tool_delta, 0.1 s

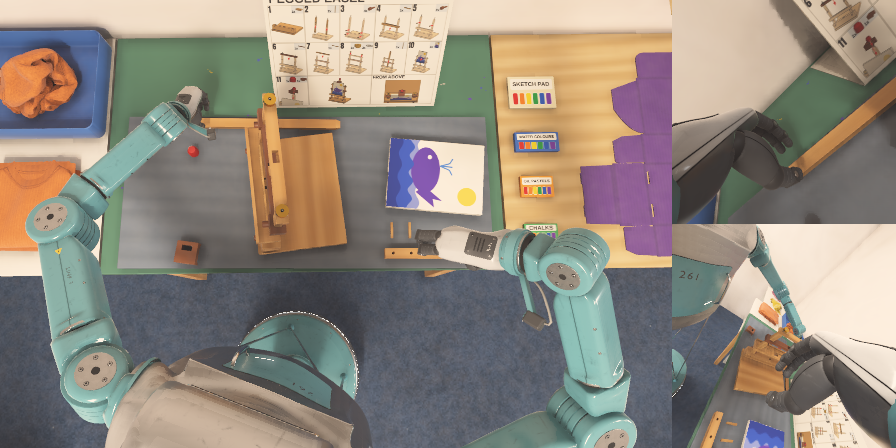R 177 761 89, -13 99 7, -94 -15 32, 32, tips 15 24 124, 24 71 125, 6 71 125. L -332 1093 471, 0 100 0, -1 0 -100, 33, tips 15 -23 125, 24 -70 125, 7 -71 126. Base. Camera 1154, 0 98 18, 100 0 0

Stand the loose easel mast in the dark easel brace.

R500500500500500500501t500500500i500501500m500500500 L499501515501499500501t500499500i500499500
